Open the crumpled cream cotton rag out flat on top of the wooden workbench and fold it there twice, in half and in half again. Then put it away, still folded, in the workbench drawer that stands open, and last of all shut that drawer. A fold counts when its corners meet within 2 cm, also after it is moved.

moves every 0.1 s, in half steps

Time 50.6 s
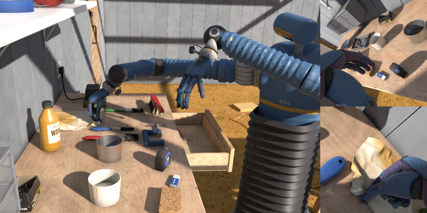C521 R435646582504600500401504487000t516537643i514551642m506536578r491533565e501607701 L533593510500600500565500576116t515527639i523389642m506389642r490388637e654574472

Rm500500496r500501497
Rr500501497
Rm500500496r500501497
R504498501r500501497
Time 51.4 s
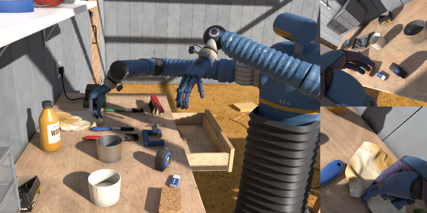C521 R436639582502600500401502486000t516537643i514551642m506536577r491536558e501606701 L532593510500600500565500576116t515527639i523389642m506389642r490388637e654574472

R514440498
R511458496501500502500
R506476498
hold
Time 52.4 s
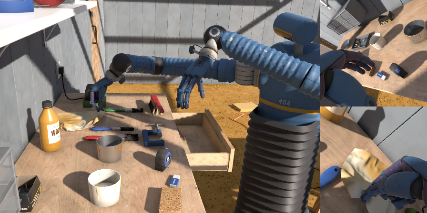C521 R438633582501600500401501487000t516537643i514551642m506536577r491536557e501605700 L533593510500600500565500576116t515527639i523389642m506389642r490388637e654574472

R512538511501504502500e504508511
R514548512501508502500e504508511
R514542510498506501500
R512528505498504501500t502531494i505473486m500500497
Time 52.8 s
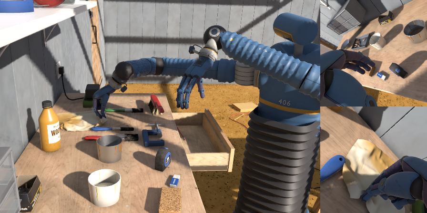C521 R440642584500600500400500490000t516537643i514551642m506536577r491536557e502606704 L532593510500600500565500576116t515527639i523389642m506389642r490388637e654575472

R508510504500502500500t501520498i504481491m500499498r500498503
Rt500499501i502498497m500499501r500496508
Rt498484501i499510500m500498503r500498507
Rt498481500i499512500m500499502r500497509
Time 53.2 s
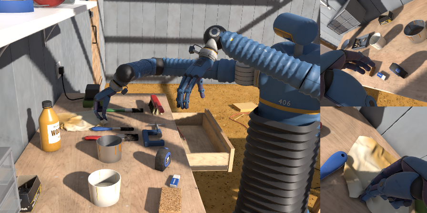C521 R441644584500600500400500491000t517535644i516553641m506534579r491533564e502606704 L533593510500600500565500576116t515527639i523389642m506389642r490388637e654575472

Rt498481500i499513502m500500501r500499506
Rt499492500i500505501
Rt499498500i499500500r500500502
R502492499t499498500i500501500
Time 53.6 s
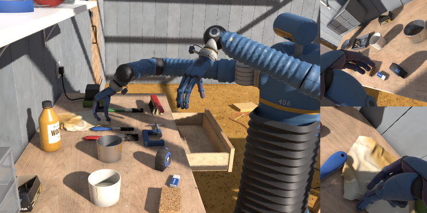C521 R441644584500600500400500491014t516520645i515564642m506533581r491532570e502606704 L532593510500600500565500576116t515527639i523389642m506389642r490388637e654575472

R502478499t499497500
R503460501t499502500i500498500
R499432509t499505500i500494500
R493412517500498500500
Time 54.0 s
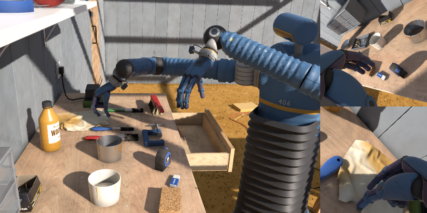C521 R440637585500600500400500491011t516522645i515563642m506534581r491531571e502605704 L532593510500600500565500576116t515527639i523389642m506389642r490388637e654575472

R485406530500494500500t499502500i500497499
R478406543500492500500t499504499i500495498m500501498r500500497e504476513
R474410550500492500500t499499499i500499500m500501501r500499500e509476520 Le492498502
R474416550500492500500t499499499r500500501
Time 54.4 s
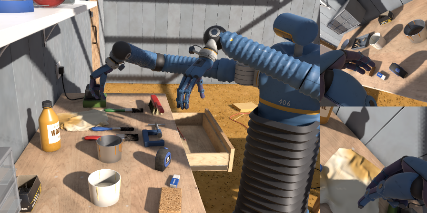C521 R436618593500600500401500486004t516527644i515558641m506534580r491531569e503600707 L532593510500600500565500576116t515527639i523389642m506389642r490388637e654575472

R481434538500494500500
R490458526500496500500
R495476510
hold
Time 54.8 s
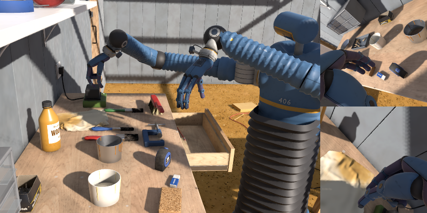C521 R432608599500600499401500483005t516527644i515560642m506535581r491531571e504598709 L532593510500600500565500576116t515527639i523389642m506389642r490388637e655574472

R504494501
Rt499497499m500500501
hold
hold
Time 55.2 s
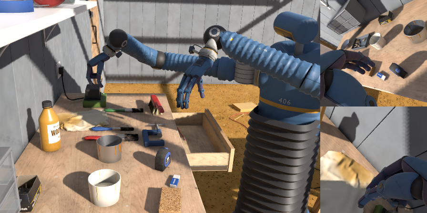C521 R432608599500600499401500483005t516527644i515560642m506534581r491531571e504598709 L532593510500600500565500576116t515527639i523389642m506389642r490388637e654574472

R489504491500506500500t499495499i499501500
R474512479499512498500
R455524464501522496500i500501500
R438530453500530494500
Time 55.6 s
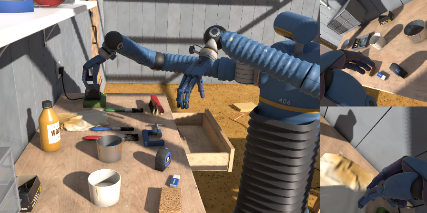C521 R426611595502600499400502492006t516526644i515561642m506534581r491531571e502599702 L533593510500600500565500576116t515527639i523389642m506389642r490388637e655574472

R430536445500532494500e472504402
R428538446500534494500e474500393 L504496501
R428536446498536494500
R428534446498536494500m500500501
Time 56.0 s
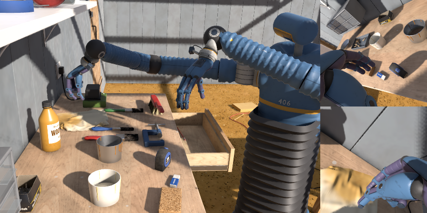C521 R413619585508600498401508513006t516526644i515561642m506534581r491531571e496599681 L532593510500600500565500576116t515527639i523389642m506389642r490388637e654575471

R428536448500534494500t499495498
R433536450501532496500
R449528460499526498500
R466516473499518498500
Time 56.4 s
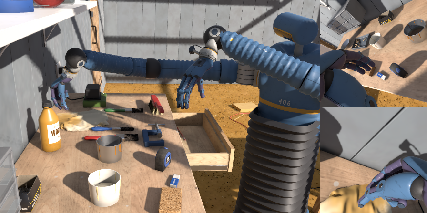C521 R397628573513599495409514538005t517527644i515561642m506534582r491531571e495599657 L533593509500600500565500576116t515527639i523389642m506389642r490388637e654574471

R484504488500510500500
hold
L503496501
hold
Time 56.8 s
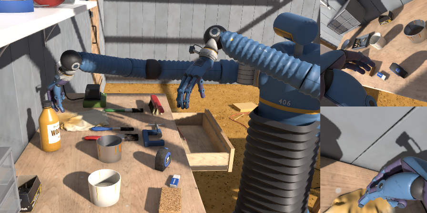C521 R395629571513599494410514542005t517528644i515561642m506534582r491531571e495599652 L533593510500600500565500576116t515527639i523389642m506389642r490388637e654574472

hold
hold
R504496501 L504496501
hold
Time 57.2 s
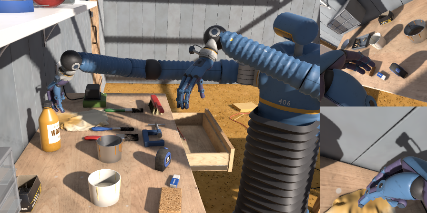C521 R395629571513599494410514542005t517528644i515561642m506534582r491531571e495599652 L533593510500600500565500576116t515527639i523389642m506389642r490388637e654574472

R503494501
hold
hold
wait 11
R508498498501494502500e501500496
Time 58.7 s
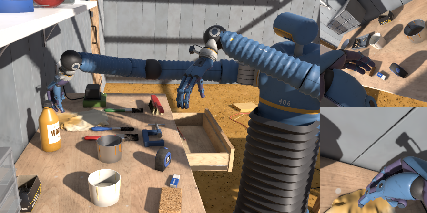C521 R394629571513599494410514542005t517528644i515561642m506534582r491531571e495599652 L533593510500600500565500576116t515527639i523389642m506389642r490388637e654574472

R511500494499484503500t499490499i500504500
R517502493499474504500t499487499i500507500
R520506489499468504500t499484498i500510500
R522508489500464506500t499486498i500509500
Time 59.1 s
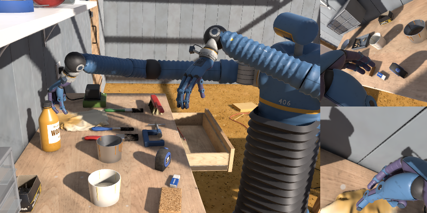C521 R397631570511599496404511526016t517520644i515568642m506534582r491531571e495601658 L533593510500600500565500576116t515527639i523389642m506389642r490388637e654574472

R522508489500462506500
R524508488500462506500
R522508489499462504500
R522508489499462504500m500501499e501510523
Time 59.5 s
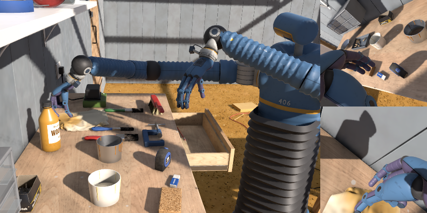C521 R401634567507600499400507498024t517515644i515573643m506534582r491531571e495604666 L533593510500600500565500576116t515527639i523389642m506389642r490388637e654574471

R522508491499464504500
R522514491499466504500m500500499
R517522493499472504500t498495499
R511532494499484503500
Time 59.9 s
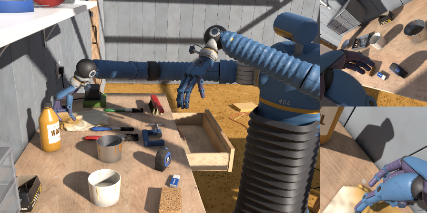C521 R404638565503600501403503474025t517514644i515573643m506534582r491531571e495606672 L533593510500600500565500576116t515527639i523389642m506389642r490388637e654574471

R506540498500492500500
R504536501500498500500m501500499
R503524501t499497500
R503510501t499495500i500502500
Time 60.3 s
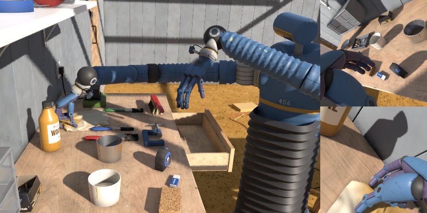C521 R404646565503600501404503471027t516512644i515573642m506534582r491531571e496609673 L533593510500600500565500576116t515527639i523389642m506389642r490388637e654574471

R500504500501500502500t499497500i500501500
R498504501t498493499i499504500
R498504501t498496499i499503500 L500498500
R498504501499500503500t498492498i500507500
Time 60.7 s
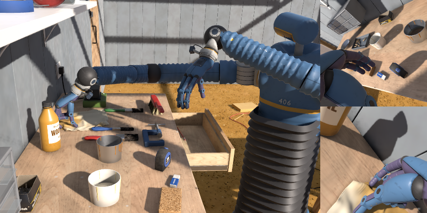C521 R404646565502600501404502471032t516507644i515574642m506534581r491531571e496610673 L533593510500600500565500576116t515527639i523389642m506389642r490388637e654574472

R498504501t498495499i500505501
R498504501t498492499i500508501
hold
R500504500t498491498i500509500
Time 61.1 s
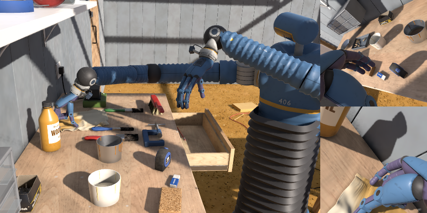C521 R403646564501600500404501471040t515501643i515578642m507534581r491531571e496610673 L533593510500600500565500576116t515527639i523389642m506389642r490388637e654574472

R497504499501500502500t498495498
Rt498493498i500513500
R498502501501500502500t499495499
R498502501t499491498i500517501
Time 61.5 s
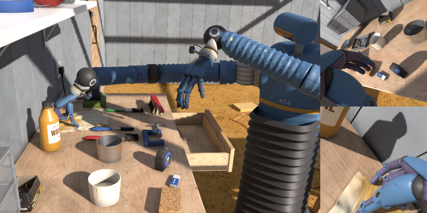C521 R402646564500600500404500471047t514496642i515582641m507534581r491531571e496610672 L533593510500600500565500576116t515527639i523389642m506389642r490388637e654574472

R498502501t499491497i500517500
R500502500t500494498i500512500
R502498499t501498499
R503482501t501500500i500503500
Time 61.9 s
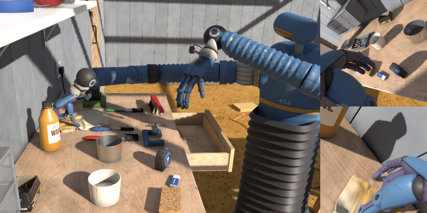C521 R402646564499600500404499471062t514489640i515598642m507534581r491531571e496610672 L533593510500600500565500576116t515527639i523389642m506389642r490388637e654574472

R501462502499502498500t501503501e498484486
R499434511501508496500t501507502i500492501
R494418521501514491500t501510500i500488501
R488420533502520487500i500487500
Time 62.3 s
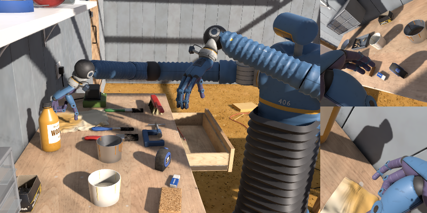C521 R400635566503600500403503476051t515497643i515592642m507534581r491531571e495605671 L533593510500600500565500576116t515527639i523389642m506389642r490388637e654574472

R485434538503524484500t500503500i500489500
R486452534504522486500i500490500
R491464524503516491500t500504498i500489500
R497478511503508495500t500505500i500489500
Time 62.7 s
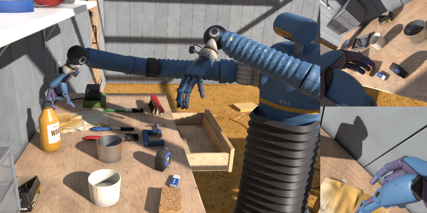C521 R398625573513599501401513491042t515499643i515578642m507534581r491531571e495600666 L533593510500600500565500576116t515527639i523389642m506389642r490388637e654574472

Rt500507501i500495500
R504496501t500510501i500495500
Rt499511501i500497500
Rt499502500i500495499m500499499r500500499
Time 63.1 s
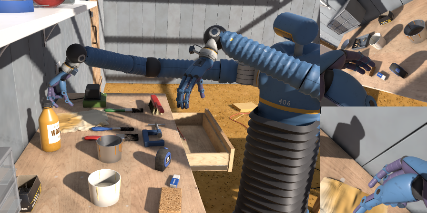C521 R398624574514599501401514492032t516506644i515571642m507535581r491531571e495599665 L533593510500600500565500576116t515527639i523389642m506389642r490388637e654574472

Rt499500500i500499500m500499500
Rt499503500
R503498495499498503500t499508501i500497501
R504504486498494507500t499511501i500493500
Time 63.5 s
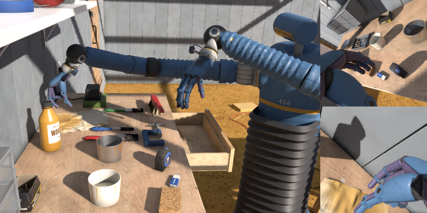C521 R397625573513599501401513491025t516511644i515567643m506536580r491531570e495599665 L533593510500600500565500576116t515527639i523389642m506389642r490388637e654574472

R506512473497488511500t499512500i500490500
R507522458495484518500t499511500i500494500
R508528447495480525500t499502500i500499500e501522502
R509532443494478527500t498503500i500494498m500498498r500500499
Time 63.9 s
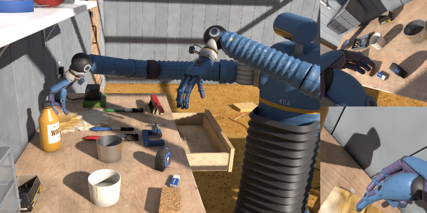C521 R398631563498600499402498478015t516518645i515560642m506536580r491531570e495603667 L532593510500600500565500576116t515527639i523389642m506389642r490388637e654574472

R509530444493478525500t498501500i500498500m500498500r500500501
R508538453494482521500t499504500r500500501
R506540467495488516500t499505500m500499501r500500501
R503542484497494509500
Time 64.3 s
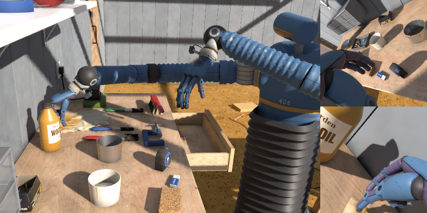C521 R398640554485599495407484467012t516520645i515559643m506535580r491531571e495608668 L533593510500600500565500576116t515527639i523389642m506389642r490388637e654574472

R504536494499496503500
R504526499t499500500i500498500
R499512503t499503500i500495498m500499498r500500498
R491502505t499501500i500499500m500499500r500500499
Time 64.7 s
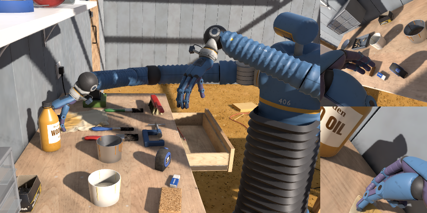C521 R397645554485599494407483466009t516521645i515556642m506535580r491531570e495611669 L533593510500600500565500576116t515527639i523389642m506389642r490388637e654574472

R482502508i500499500
R470502512t499509500i501492497m500499499r500500499e497496478
R466502513t499517500i501484494m500500496r500500496e500498479
R474500511t500520500i502484493
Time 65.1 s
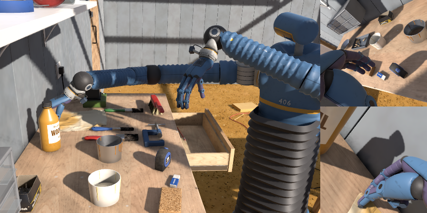C521 R391645556485599494407484466000t516530645i516546638m506536578r491531567e495610667 L533593510500600500565500576116t515527639i523389642m506389642r490388637e654574472

R485490505t499512500i501492497r500500498
R495474504t499501500i500504501m501498500r500500502
R509452508t498494499i499511503m501499501r500500504
R523434520500502500500t498488499i498516504m500499502r500500504
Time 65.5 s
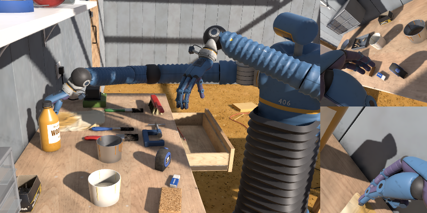C521 R390639558485599494407484466000t517529645i516552640m506536578r491531569e495609667 L532593510500600500565500576116t515527639i523389642m506389642r490388637e654574472

R540432538501502497500t498486499i499517503
R553442554503504495500t498487500i499514502e506482557
R563452566502504493500i500508500m500499501
R568456568503504491500
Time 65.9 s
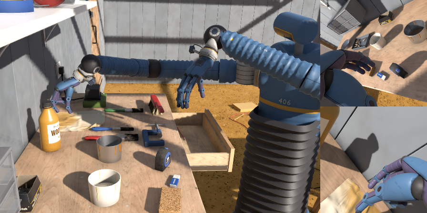C521 R402628570488599496406487469021t516515645i515568642m506534580r491531570e496605680 L533593510500600500565500576116t515527639i523389642m506389642r490388637e654574472

R569460570503504491500
R570458568503504491500m501500501
R571456570503504491500
R570456568503504491500e515482560
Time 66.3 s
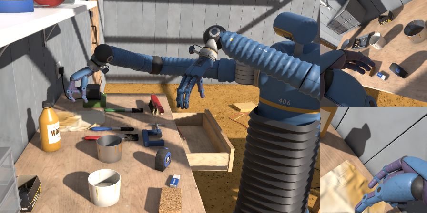C521 R416620584493600498404493472022t516514645i515569642m506534580r491531570e500603696 L532593510500600500565500576116t515527639i523389642m506389642r490388637e654574472

R568456568503504491500 Le491500505
R566458567503504491500
R556460557501502491500
R543476543502502493500
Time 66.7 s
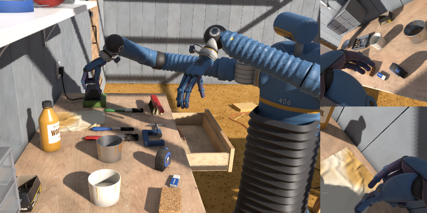C521 R429613598498600499404498474022t516514645i515569642m506534580r491531570e504599709 L533593510500600500565500576116t515527639i523389642m506389642r490388637e655574472

R524484524
R513490508
R505494503
L504496501
